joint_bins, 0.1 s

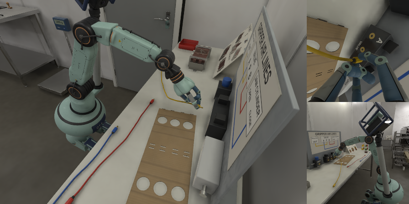R joints -5 6 89 -9 30 10, 651 35 111, 66 -1 -75, 75 1 66, 20, tips 0 29 102, 13 2 145, -13 1 144. Torso joints 36. Base. Camera 678 -542 618, -29 68 -67, 92 40 1

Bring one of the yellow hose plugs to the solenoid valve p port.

127 131 129 122 122 130 10 128 128 128 128 128 128 128 128 128 128 128 128 128
